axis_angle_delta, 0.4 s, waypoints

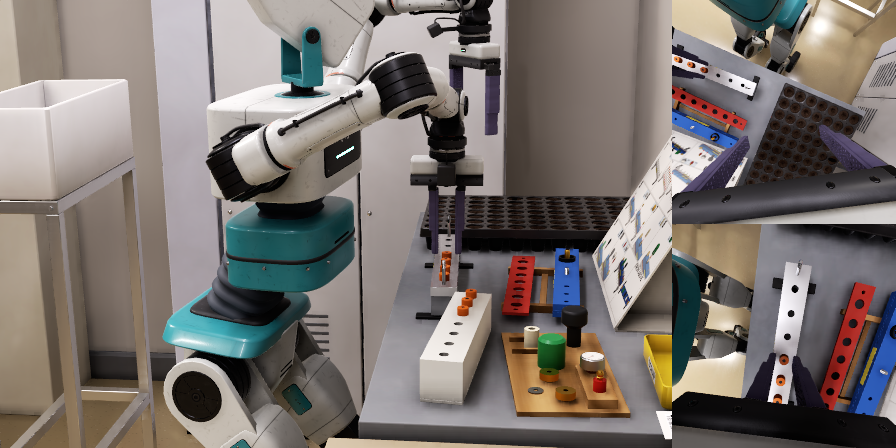R 328 35 85, 0 0 -100, 98 19 0, 30. L 317 332 262, 0 0 -100, -66 75 0, 128. Base. Camera 739 -1769 615, -32 91 -25, 95 32 -3

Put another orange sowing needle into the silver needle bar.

right position: 0.9 -2.9 5.8
left position: 0.0 0.0 0.0
base: 0.0 0.0 0.0
